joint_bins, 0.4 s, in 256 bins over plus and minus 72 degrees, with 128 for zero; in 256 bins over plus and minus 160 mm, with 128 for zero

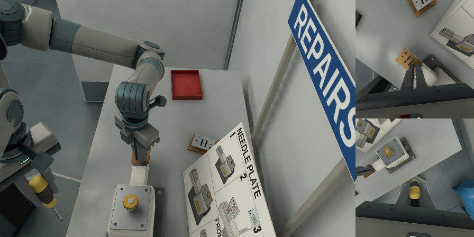R joints 98 36 -74 136 -70 100 -53, 397 -139 291, 0 0 -100, -42 -91 0, 29. L joints 63 28 -63 118 74 -113 145, 511 109 123, 1 1 -100, 90 -44 1, 8. Torso joints 669. Base. Camera 724 -343 870, -15 64 -75, 96 27 4

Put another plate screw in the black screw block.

128 128 128 128 128 128 128 0 131 129 125 128 130 130 129 11 128 128 128 128
